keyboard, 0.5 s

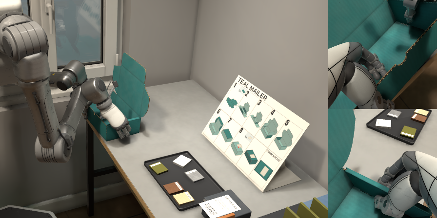R -89 1000 1554, 21 87 45, 63 23 -74, 7, tips 17 37 131, 24 59 135, 7 59 133, -11 59 130. L -224 1016 1668, -8 99 -10, -97 -10 -21, 47, tips 12 -11 134, 24 -71 134, 6 -77 132, -11 -78 130. Base. Camera 1775, 4 50 87, 100 -8 0

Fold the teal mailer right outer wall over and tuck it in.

R> x7 thumb -2 2 -1 index -1 -2 1 middle -1 -3 -1 ring 0 -1 0 L> z6
